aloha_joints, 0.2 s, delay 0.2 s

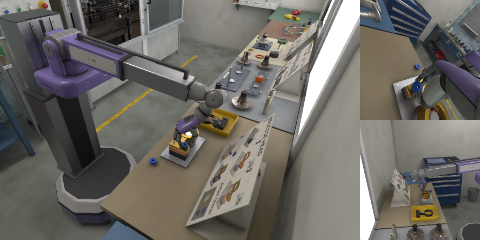R joints -4 86 269 -23 -114 141, 726 -36 954, 3 -1 -100, -78 -63 -2, 20, tips 14 30 121, 23 66 123, 6 64 122, -8 29 64, -17 31 56. Torso joints 711. Camera 1012 -617 1594, -37 69 -62, 86 50 4
[-0.062, 1.498, 0.269, -0.399, -1.987, 2.462, 0.22, 0.014, 0.030, 0.121, 0.023, 0.066, 0.123, 0.006, 0.064, 0.122, -0.008, 0.029, 0.064, -0.017, 0.031, 0.056, 0.711]

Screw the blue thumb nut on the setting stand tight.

[-0.067, 1.497, 0.265, -0.428, -1.964, 2.396, 0.24, 0.014, 0.029, 0.121, 0.023, 0.067, 0.123, 0.006, 0.065, 0.122, -0.007, 0.029, 0.065, -0.017, 0.031, 0.057, 0.711]
